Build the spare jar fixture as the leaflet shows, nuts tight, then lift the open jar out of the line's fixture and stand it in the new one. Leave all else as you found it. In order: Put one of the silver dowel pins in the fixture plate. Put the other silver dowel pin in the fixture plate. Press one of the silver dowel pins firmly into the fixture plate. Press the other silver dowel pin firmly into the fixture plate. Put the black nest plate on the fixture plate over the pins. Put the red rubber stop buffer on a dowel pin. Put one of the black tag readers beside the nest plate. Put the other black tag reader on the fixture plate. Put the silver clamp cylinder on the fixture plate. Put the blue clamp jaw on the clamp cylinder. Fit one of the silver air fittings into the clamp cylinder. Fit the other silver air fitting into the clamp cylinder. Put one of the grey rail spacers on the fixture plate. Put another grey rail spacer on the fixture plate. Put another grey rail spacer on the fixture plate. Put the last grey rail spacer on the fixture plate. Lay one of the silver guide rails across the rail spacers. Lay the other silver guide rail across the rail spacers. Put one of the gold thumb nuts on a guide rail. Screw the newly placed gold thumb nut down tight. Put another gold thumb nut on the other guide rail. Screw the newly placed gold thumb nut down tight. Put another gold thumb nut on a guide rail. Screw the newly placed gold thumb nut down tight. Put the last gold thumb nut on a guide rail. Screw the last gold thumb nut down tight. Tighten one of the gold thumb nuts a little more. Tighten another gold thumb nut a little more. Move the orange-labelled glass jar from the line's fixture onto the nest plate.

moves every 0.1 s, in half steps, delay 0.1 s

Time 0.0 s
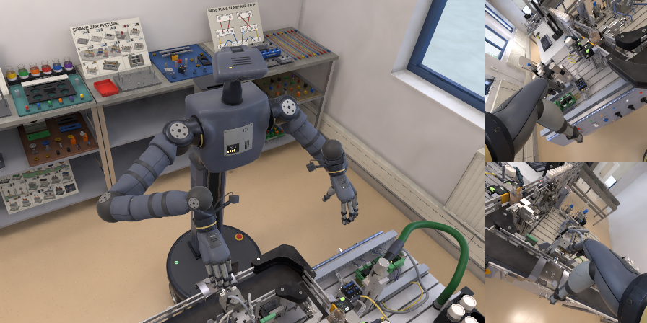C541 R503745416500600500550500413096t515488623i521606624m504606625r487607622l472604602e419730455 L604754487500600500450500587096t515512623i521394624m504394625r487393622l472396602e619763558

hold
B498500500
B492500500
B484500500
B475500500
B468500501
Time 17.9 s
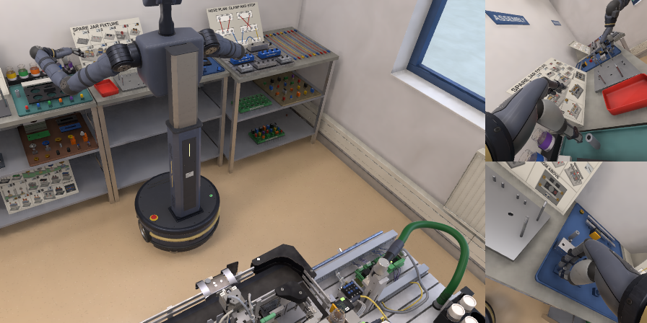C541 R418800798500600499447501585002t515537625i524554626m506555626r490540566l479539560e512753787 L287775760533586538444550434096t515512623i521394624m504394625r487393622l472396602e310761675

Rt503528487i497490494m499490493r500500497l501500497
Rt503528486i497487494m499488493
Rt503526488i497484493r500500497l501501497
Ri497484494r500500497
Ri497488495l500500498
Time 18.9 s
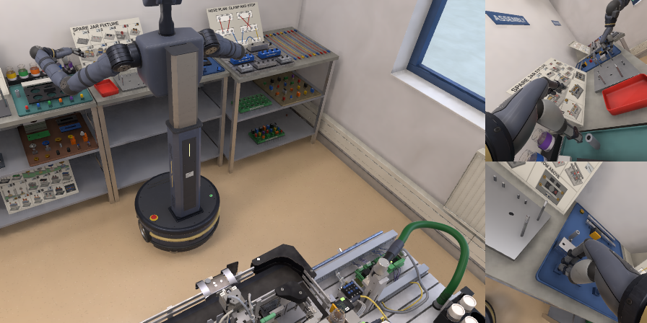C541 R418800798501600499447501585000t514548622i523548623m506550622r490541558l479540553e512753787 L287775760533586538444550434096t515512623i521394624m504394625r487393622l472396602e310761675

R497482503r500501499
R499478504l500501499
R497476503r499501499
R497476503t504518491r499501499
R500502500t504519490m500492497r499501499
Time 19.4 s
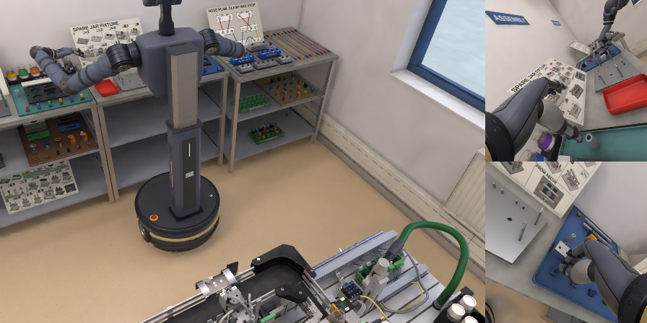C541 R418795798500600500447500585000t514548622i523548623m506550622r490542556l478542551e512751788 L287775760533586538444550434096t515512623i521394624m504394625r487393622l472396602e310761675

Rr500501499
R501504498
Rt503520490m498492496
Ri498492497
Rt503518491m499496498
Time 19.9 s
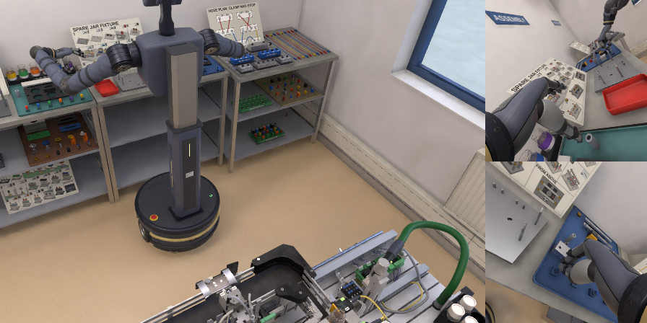C541 R418796798500600500447500585000t514548622i522548623m506550622r490543556l478542551e512751788 L287775760533586538444550434096t515512623i521394624m504394625r487393622l472396602e310761675

Rt504516492i499498499m500496498
Rt502498501i501515504m499491488r500500501
Rt500473506i499536506m499487472r500498502l500499501
Rt500446503i496546502m499492460r500498506l500500503
Rt497450501i493541497m500498461r500499508l501497505
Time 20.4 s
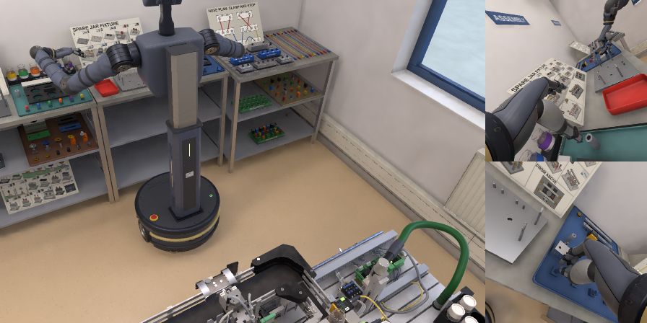C541 R418796798500600500447500585019t515526627i522580629m504539596r490541558l478541552e512751788 L287775760533586538444550434096t515512623i521394624m504394625r487393622l472396602e310761675

Rt501465497i494524495m501503481r500499507l501498506
Rt501482496i496515496m501501494l500499503
Rm501501497r500500502l500500502
Rl500500502
Rt500501500i500498500r500500501
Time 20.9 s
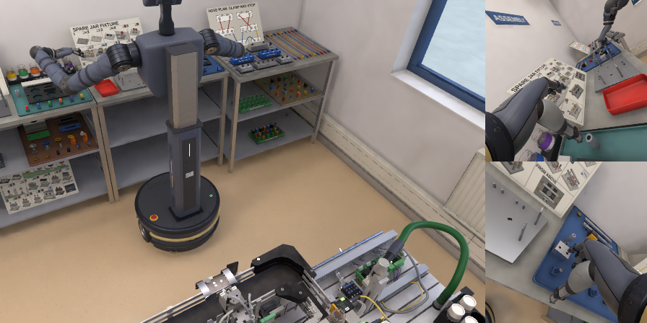C541 R418796798500600500447500585070t515488623i515604624m506543575r490540565l478539558e512751788 L287775760533586538444550434096t515512623i521394624m504394625r487393622l472396602e310761675

Rt500511501i500490501
Rt500513501i500488501
Rt500514501i500491500
Rt499512500i499491499
Rt499513500i499490500
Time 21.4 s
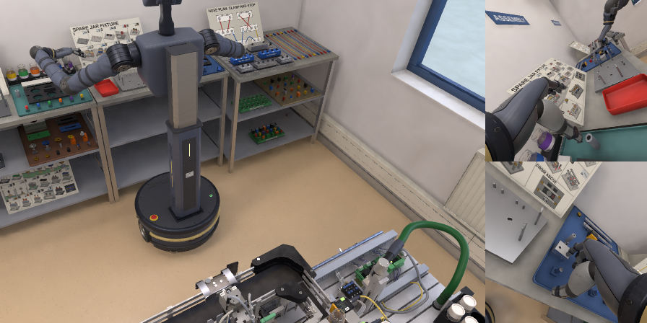C541 R418796798500600500447500585047t515504625i515590626m506544575r490540566l478539559e512751788 L287775760533586538444550434096t515512623i521394624m504394625r487393622l472396602e310761675

Rt500512500i500489500
Rt500511500i500488500
Rt500510500i500489500
Rt500509500i500488500
Rt500509500i500494500
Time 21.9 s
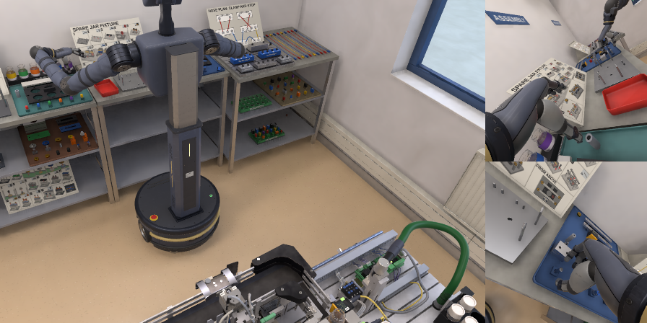C541 R418796798500600500447500585022t515521625i515572626m506544575r490540566l478539559e512751788 L287775760533586538444550434096t515512623i521394624m504394625r487393622l472396602e310761675

Rt500503500i500494500
Rt500504500
Rt500502499i500494499
Rt500501500i500499500
Rt500501500
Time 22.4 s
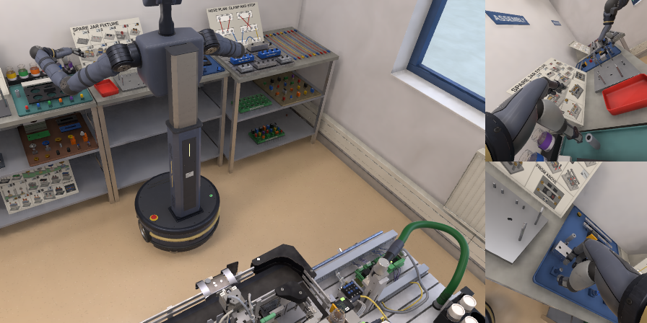C541 R418796798500600500447500585013t515526624i515566626m507544575r490540566l478539559e512751788 L287775760533586538444550434096t515512623i521394624m504394625r487393622l472396602e310761675

hold
Rt500501500
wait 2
R500502500
R500506500
R501512498
R503518500
R502518501
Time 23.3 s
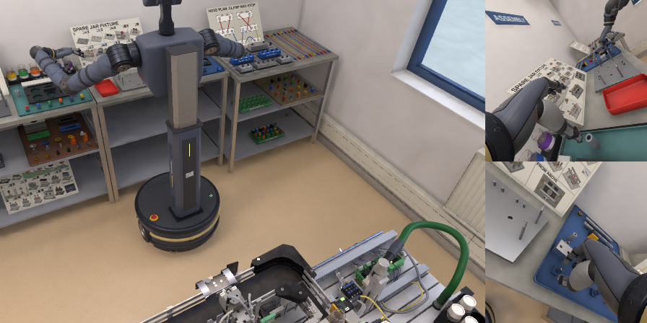C541 R418799798500600500447500585013t515527624i515566626m507544575r490540566l478539559e512752787 L287775760533586538444550434096t515512623i521394624m504394625r487393622l472396602e310761675

R502514501
R500512500
R502510501
hold
hold
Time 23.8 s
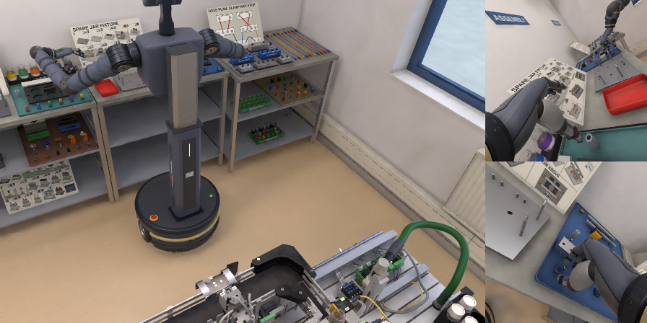C541 R418802798500600500447500585013t515527624i515566626m507544575r490540566l478539559e513753787 L287775760533586538444550434096t515512623i521394624m504394625r487393622l472396602e310761675

Rt500502500i500497500
Rt500505500i500494500
Ri500493500
Rt500505500i501493500
Rt500504500i501493500
Rt500504500i501493500
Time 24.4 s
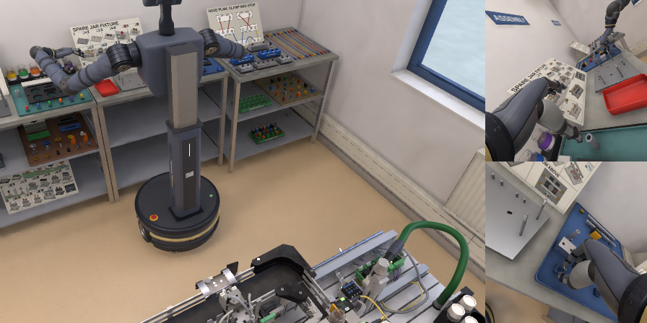C541 R418802799500600500447500585003t515533624i516558626m507544575r490540566l478539559e513753787 L287775760533586538444550434096t515512623i521394624m504394625r487393622l472396602e310761675

Rt500504500i501493499
Rt500502499i501495498
Rt501509497i502489496m500500498r500500498l501500499
Rt502515494i503484493m500500497r500500497l501500497
Rt502518494i503482493m500500497
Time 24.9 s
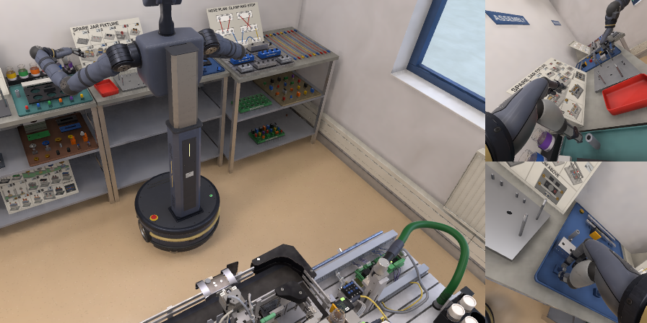C541 R418802799500600500447500585000t515535624i517555626m507544573r490540565l479539558e513753787 L287775760533586538444550434096t515512623i521394624m504394625r487393622l472396602e310761675

Ri503481492m500500497r500500497
R500500497t501514495i502483493m500500497r500500497l501500498
Rt501510497i501486495m500500497l501501498
Rt501506498i501490496m500500497r500500497l500501498
Rt501509498i502488496m500500497l500500498
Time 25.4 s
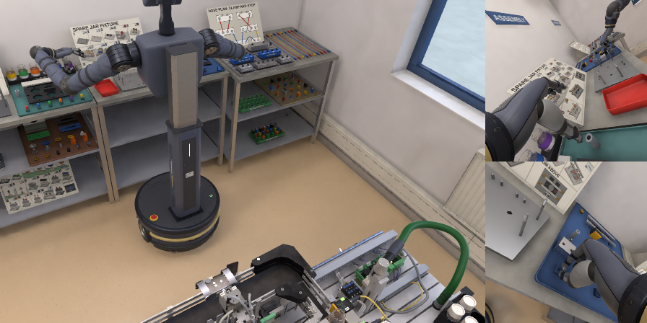C541 R418802799500600500447500585000t515535624i516556626m507544568r490540561l479540555e513753787 L287775760533586538444550434096t515512623i521394624m504394625r487393622l472396602e310761675

R501498498t501508498i502489496m500500497r500501497l500500498
R503496500t501508498i502490497m500500497l500500498
R502492501t501507498m500500497
R500488500m500501498r500501499l500501499
R500486500
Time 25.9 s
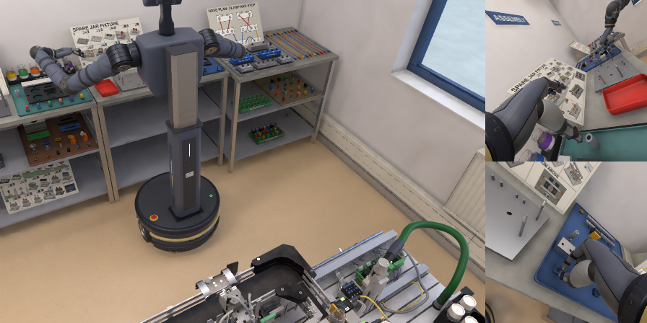C541 R418800799500600500447500585000t515535624i517555626m507544564r490541558l479540552e513752787 L287775760533586538444550434096t515512623i521394624m504394625r487393622l472396602e310761675

R500488497r499501499
R500492497i501491497r499501499l500501500
R500496500
hold
hold
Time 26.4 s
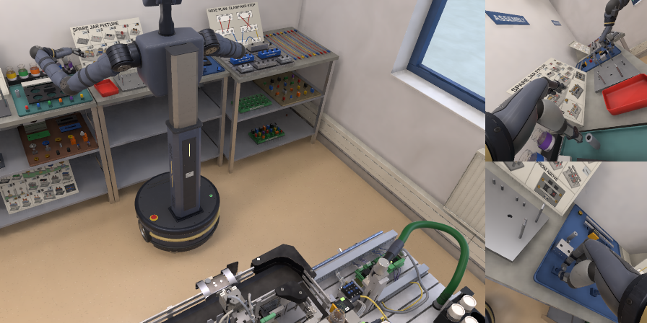C541 R419798798500600500447500585000t515535624i516555626m507545564r490542557l478542552e513752787 L287775760533586538444550434096t515512623i521394624m504394625r487393622l472396602e310761675

R500484500
R500466500
R498444499
R496428499
R488426496
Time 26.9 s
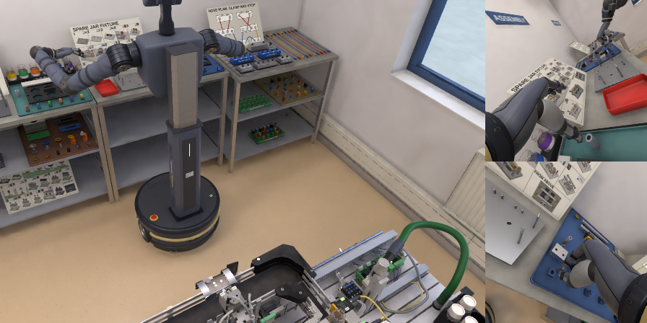C541 R418787798500600500447500585000t515535624i516555626m507545564r490542557l478542552e511748790 L287775760533586538444550434096t515512623i521394624m504394625r487393622l472396602e310761675

R476436491498500499500
R460456486t502508498r500501500
R444474483497500500500
R431490480496500499500
R424498477496500499500e404514520
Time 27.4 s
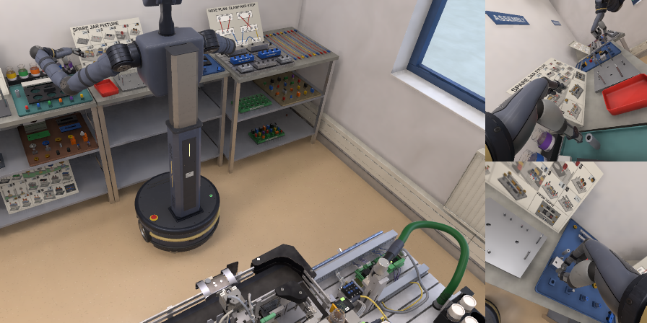C541 R406776794500600497447502585000t516535624i516555626m507545564r490543557l478542552e493751797 L287775760533586538444550434096t515512623i521394624m504394625r487393622l472396602e310761675

R423500474496500499500e407492523
R423500474e413474525
R426498477497500500500t500508497i501490496e417466520
R429498476496500499500e421462516
R426498477496500499500t500510497i502489496m500500499r500500499l500500499e420466510
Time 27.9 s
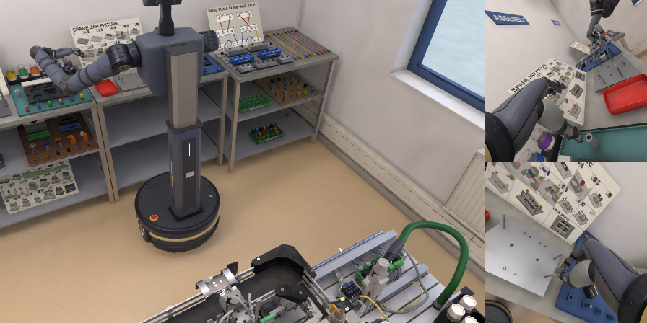C541 R385776787502600494448506585000t516535624i516554626m507545564r490543557l478542552e469744803 L287775760532586538444550434096t515512623i521394624m504394625r487393622l472396602e310761675

R424498477t500512496i502488495e419468504
R421502477497500500500t501514496i503486495e420470497
R422506478496500499500t501515495i503484494
R431516478t501517494i503483493
R439530477i502482492
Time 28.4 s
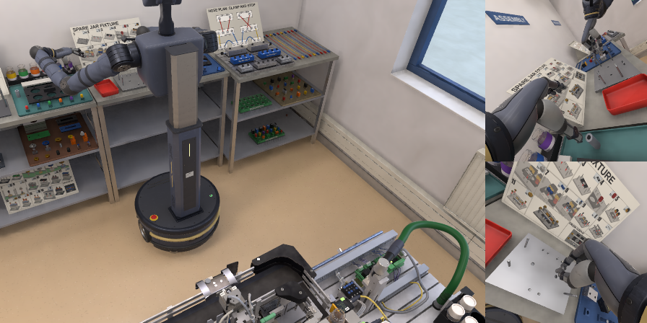C541 R363778781503600491448509585000t516536624i517555626m507545563r490543556l478542551e448739801 L287775760533586538444550434096t515512623i521394624m504394625r487393622l472396602e310761675

R451550478499500502500
R464564481
R479564488
R488556496
R496542499t502513495i503485494
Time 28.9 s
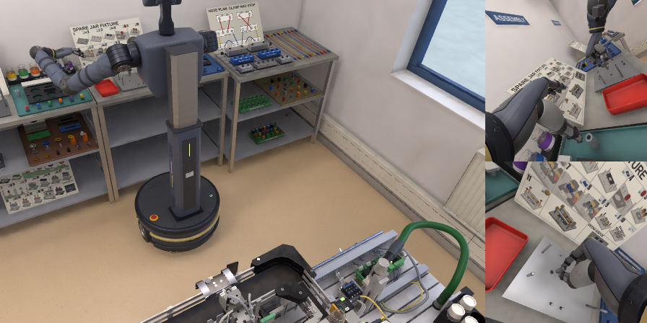C541 R354794777503599490448510585000t515536624i516554626m507545563r490543556l478542551e440746795 L287775760533586538444550434096t515512623i521394624m504394625r487393622l472396602e310761675

R501528498t501512496i502487495e506520492
R502514501t501506498i501492497
hold
hold
Rm500500501
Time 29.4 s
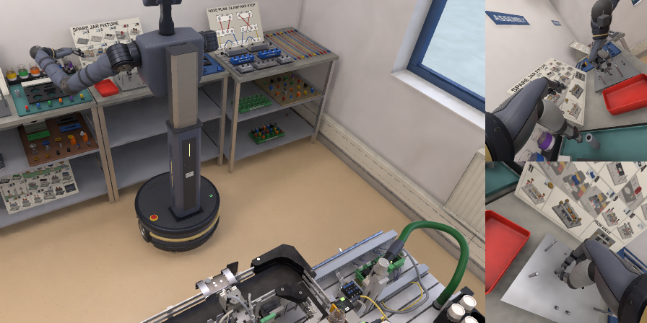C541 R354798777502599490448509585000t516535624i516555626m507545563r490543556l478542551e441748794 L287775760533586538444550434096t515512623i521394624m504394625r487393622l472396602e310761675

hold
R501498498
R501498498502500501500
R501498498
R501498498502500501500
R501500498503500503500
hold
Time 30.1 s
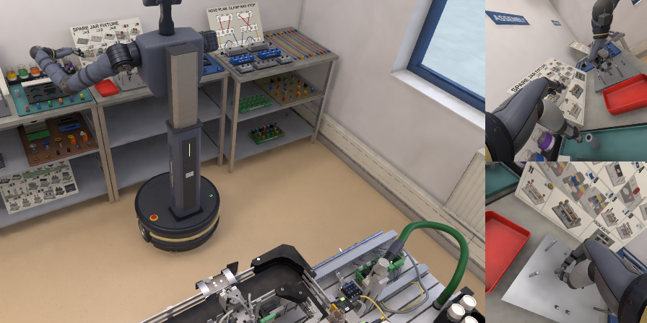C541 R354797777501600492448508585000t516535624i516555626m507545564r490543556l478542551e441748794 L287775760533586538444550434096t515512623i521394624m504394625r487393622l472396602e310761675

R501500498502500501500
hold
R501500498502500501500
hold
R501500498502500501500
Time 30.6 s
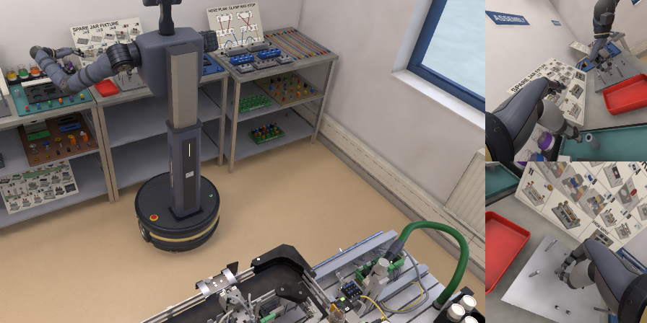C541 R354797777500600493448506585000t516535624i516555626m507545564r490543556l478542551e441748794 L287775760533586538444550434096t515512623i521394624m504394625r487393622l472396602e310761675

R501498498
R503498497502498501500
R503500497503500503500
hold
R501500498502500501500
